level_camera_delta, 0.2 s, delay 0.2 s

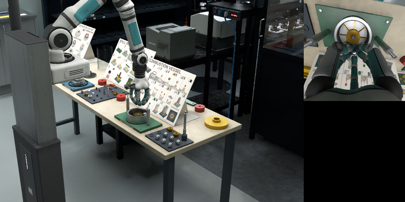R -59 896 2061, 0 100 -1, 14 1 99, 19, tips 0 -17 146, 16 -5 146, 10 14 146, -11 14 146, -17 -6 146. Base. Camera 1855, 0 40 92, 100 -1 0

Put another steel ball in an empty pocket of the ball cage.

R506535512501500500485t500511494i484505490m490485490r510486490l516505490 B500500500
